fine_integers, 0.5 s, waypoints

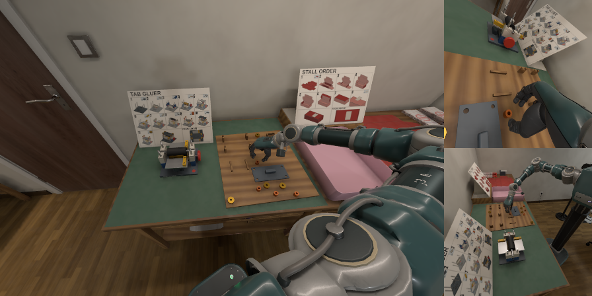R 429 -432 56, 1 0 -100, 89 46 1, 34, tips 15 23 124, 24 72 125, 6 72 125, -10 40 66, -21 40 59. Base. Head -30 47. Camera 120 -46 621, 59 -34 -73, -50 -86 0
42853,-43190,5589,16281,26844,101,3433,1533,2250,12425,2366,7170,12537,590,7197,12499,-1022,4049,6583,-2129,3955,5919,0,0,0,-5271,8201

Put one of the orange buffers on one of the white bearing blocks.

42571,-42845,2553,16277,26838,97,2576,1539,2920,12388,2341,6642,12510,590,6767,12472,-1018,4075,6592,-2129,3855,5919,1,-1,0,-5266,8200
